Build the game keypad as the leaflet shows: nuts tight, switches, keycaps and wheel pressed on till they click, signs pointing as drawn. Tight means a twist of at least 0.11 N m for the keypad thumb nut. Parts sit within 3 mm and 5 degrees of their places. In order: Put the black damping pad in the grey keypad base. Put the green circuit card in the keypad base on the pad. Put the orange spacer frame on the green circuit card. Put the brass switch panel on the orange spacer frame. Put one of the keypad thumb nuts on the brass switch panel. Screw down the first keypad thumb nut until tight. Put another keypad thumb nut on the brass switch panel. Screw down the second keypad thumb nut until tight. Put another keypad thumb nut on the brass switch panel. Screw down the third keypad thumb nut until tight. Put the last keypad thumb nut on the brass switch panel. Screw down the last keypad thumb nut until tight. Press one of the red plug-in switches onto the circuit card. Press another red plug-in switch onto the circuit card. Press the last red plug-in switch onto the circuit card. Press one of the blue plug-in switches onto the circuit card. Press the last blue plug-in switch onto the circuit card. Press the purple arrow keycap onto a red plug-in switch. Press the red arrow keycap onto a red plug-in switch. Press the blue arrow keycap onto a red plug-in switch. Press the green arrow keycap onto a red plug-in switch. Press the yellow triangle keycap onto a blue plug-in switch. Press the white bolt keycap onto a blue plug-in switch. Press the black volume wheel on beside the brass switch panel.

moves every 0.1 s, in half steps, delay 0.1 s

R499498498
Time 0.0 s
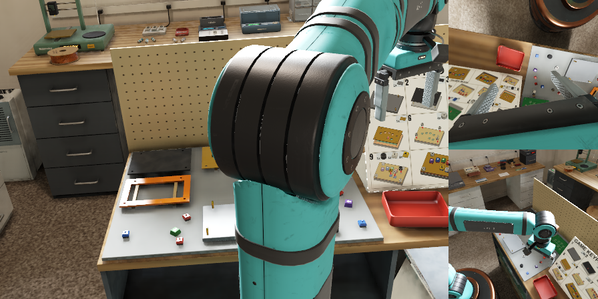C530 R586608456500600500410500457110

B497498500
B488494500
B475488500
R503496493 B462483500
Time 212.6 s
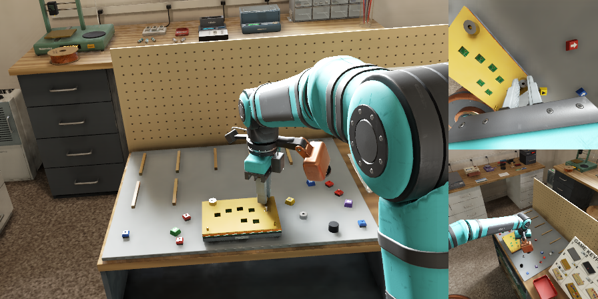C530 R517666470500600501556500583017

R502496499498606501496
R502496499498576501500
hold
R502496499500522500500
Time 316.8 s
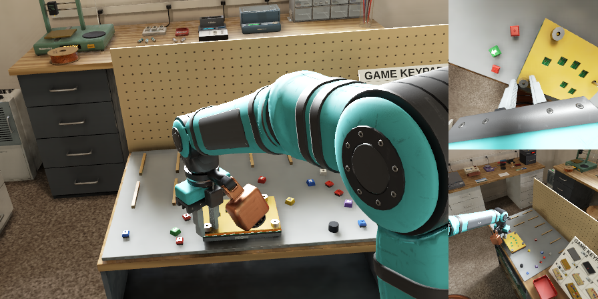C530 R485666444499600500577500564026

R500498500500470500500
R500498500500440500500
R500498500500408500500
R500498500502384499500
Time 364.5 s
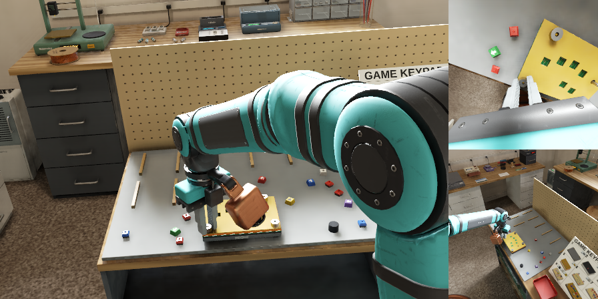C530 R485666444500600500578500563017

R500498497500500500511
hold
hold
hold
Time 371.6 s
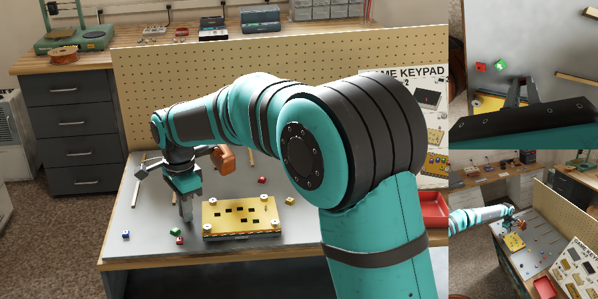C530 R472671463500600500450500587015

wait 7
R503496500
hold
hold
R502498499
hold
hold
R500486497500504500500
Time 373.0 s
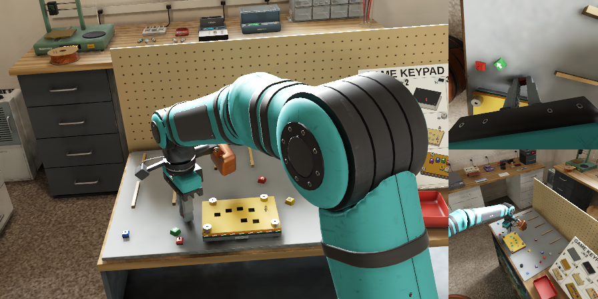C530 R472671463500600500450500587015

R500472497500510500500
R498456497500516500500
R498446497500522500500
R502450496500526500500
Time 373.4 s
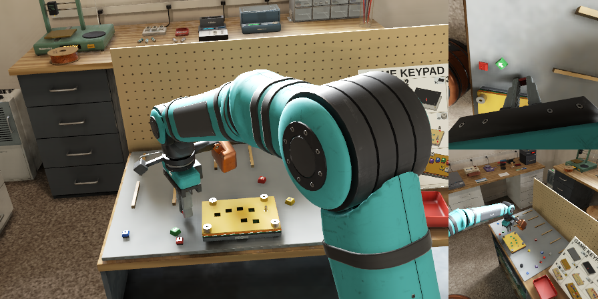C530 R472667463500600500456500590015

R511458495500528500500
R535468490498530501500
R558476486498530501500
R579484481500530500500
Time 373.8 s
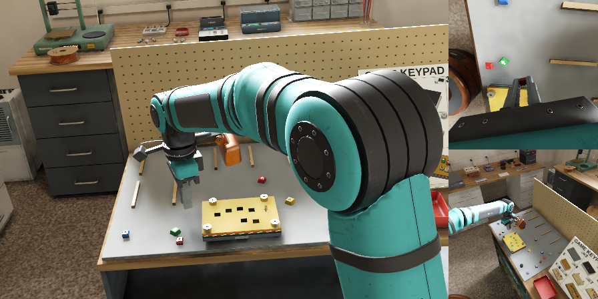C530 R475661462500600500470500596015

R587490478500530500500
R575500481500530500500
R558510486500528500500
R537520491500524500500
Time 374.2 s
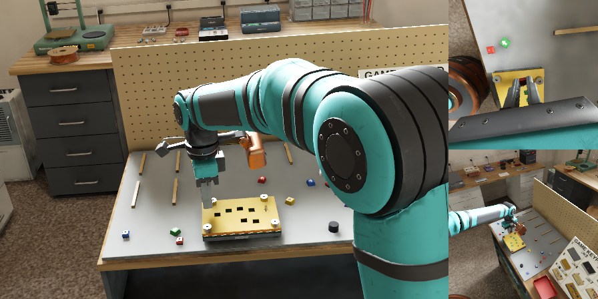C530 R487661459499600500486500599015

R523524491499520498500
R513520494
hold
hold
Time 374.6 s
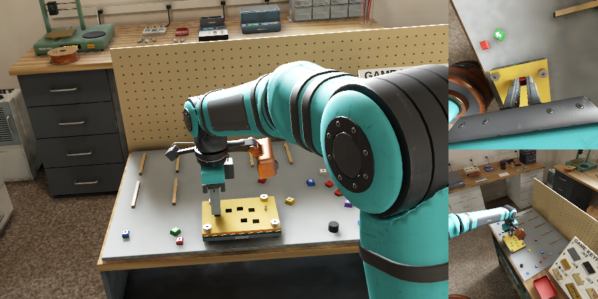C530 R490664458500600500495500600015

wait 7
R502498496
R504498495
R504500495503500500500
R504500495
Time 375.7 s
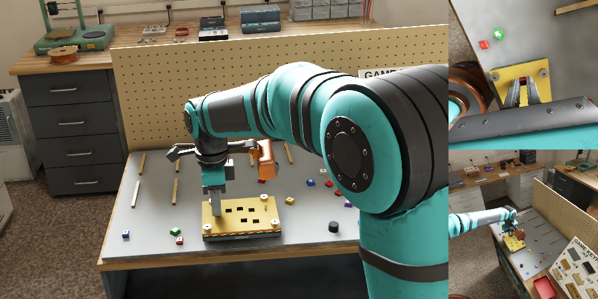C530 R490664458500600500495500600015

hold
hold
hold
hold
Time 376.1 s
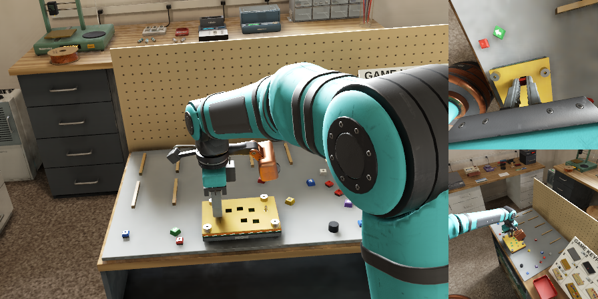C530 R490665457499600501495499600015

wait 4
R500500500
hold
R501500502
hold
R503498500
hold
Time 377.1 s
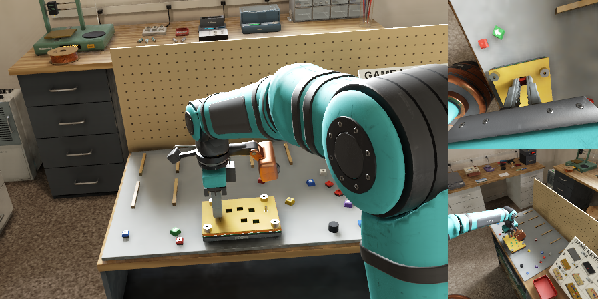C530 R491665458499600501495499600015

R502500499
hold
R499500498
R499500498
hold
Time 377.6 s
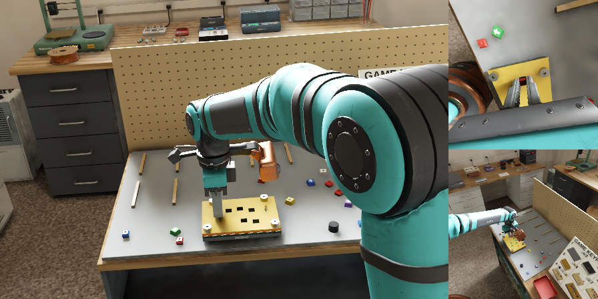C530 R491665458500600501495499600015

R500502500
R502500499
hold
hold
hold
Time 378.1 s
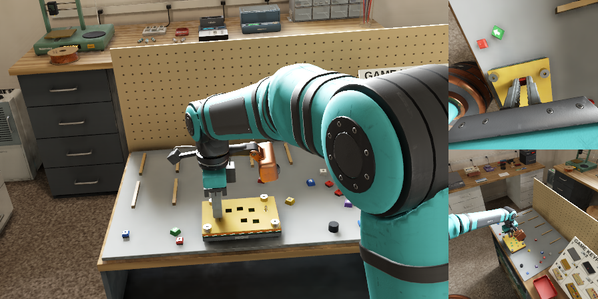C530 R490666458499600501495499600015

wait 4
R502500499
R502502499
R502506499
R500508500
R502508499
R503510500
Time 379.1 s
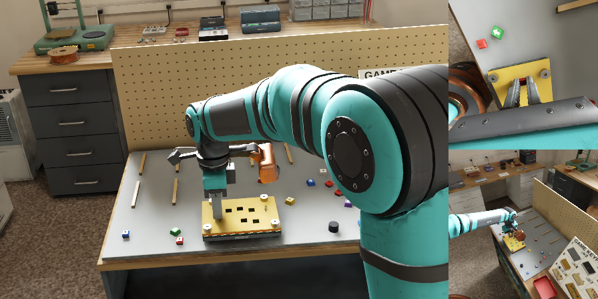C530 R490666458499600501495499600015

R503510500
R501512502
R501512502500500500500
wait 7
R503508500
R502506499
R502502499
R502498499
hold
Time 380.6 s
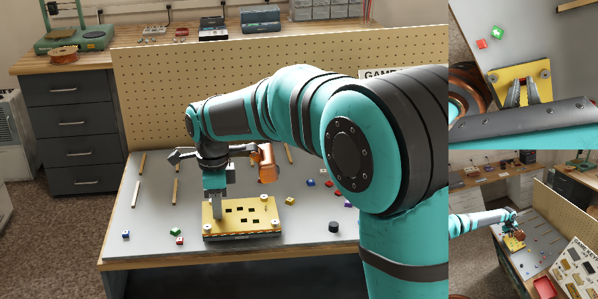C530 R490666458499600500495500600015

hold
hold
R502498499500500500509
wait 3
R502496499
R499494498502500499509
hold
R499494498
hold
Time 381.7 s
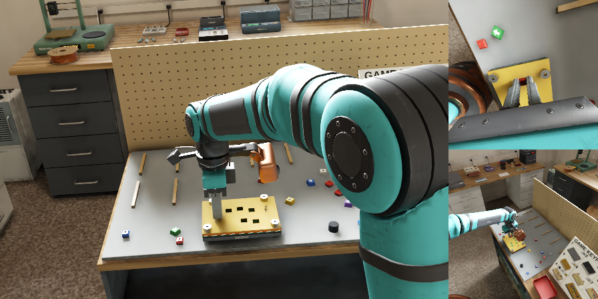C530 R490666458500600500495500600015

R502496499
R502496499
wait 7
R499498498500500500490
R499496498
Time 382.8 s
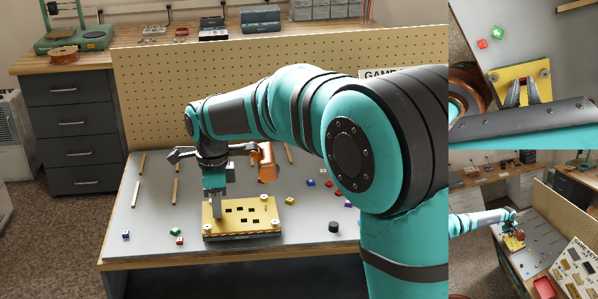C530 R490666458500600500495500600015

hold
R502492499
R502490499
R502488499
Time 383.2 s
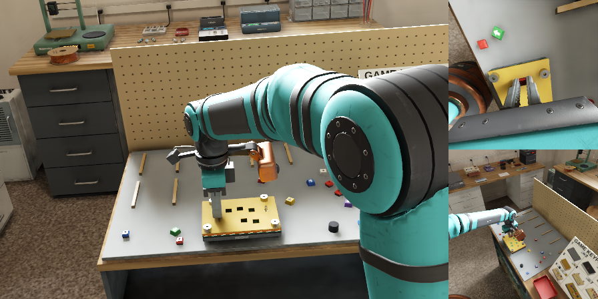C530 R490665458500600500495500600014

hold
hold
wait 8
R502500499
hold
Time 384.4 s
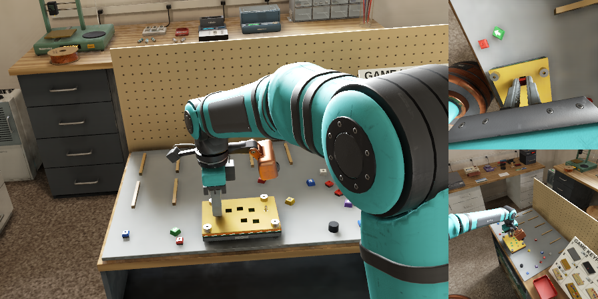C530 R490665458500600500495500600014

hold
R499500498
R499500498
R500502497
hold
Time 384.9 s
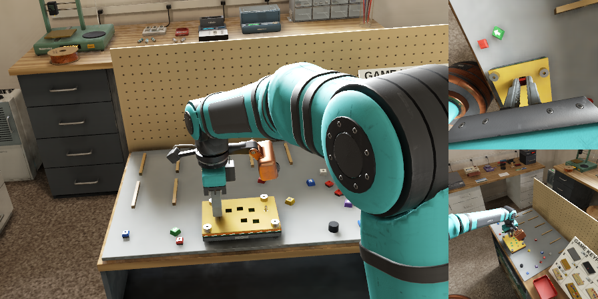C530 R490665458500600500495500600014

R503502498
hold
R502502499
R499502498
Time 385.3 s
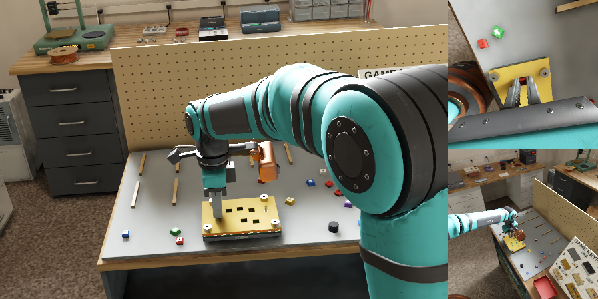C530 R490666458500600500495500600014

hold
hold
hold
hold
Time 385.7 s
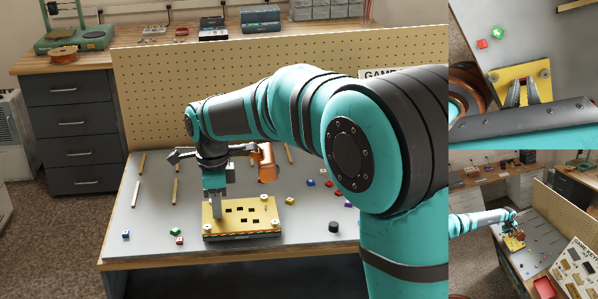C530 R490666458500600500495500600014

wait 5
R502500499
R502502499
R502504499
R502504499
R500506497
R500508497
hold
hold
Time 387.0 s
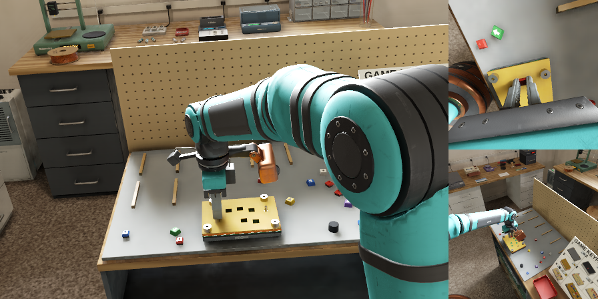C530 R490666458500600500495500600014

hold
hold
hold
hold
hold
R500510497
R500514497
R500516497
R500518497
R500520497
R500522497
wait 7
R500516497
R499510496
R500504497
R502498496
hold
hold
hold
R500498497500500500509
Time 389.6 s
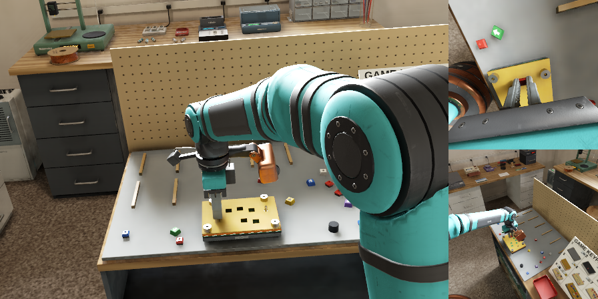C530 R490666458500600500495500600014

hold
R500496497
R500496497500500500509
R500494497
R502494499
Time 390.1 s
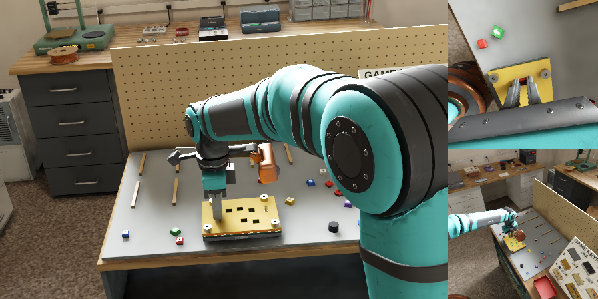C530 R490666458500600501495499600015

hold
R502494499
hold
hold
R502496499
